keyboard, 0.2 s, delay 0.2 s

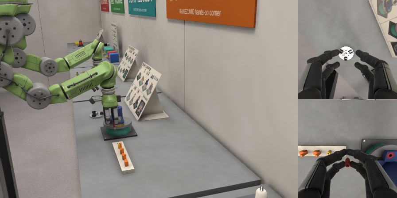R -195 532 1327, 1 100 0, -29 0 96, 0, tips 19 -7 144, 18 5 144, -18 12 145, -18 -12 146. L -315 485 1783, 0 100 0, 94 0 -35, 39, tips 18 28 147, 18 -27 146, -18 -28 146, -18 28 147. Base. Camera 645, -1 30 95, 100 3 0

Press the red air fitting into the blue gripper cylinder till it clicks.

R> a18 r7 w42 q6
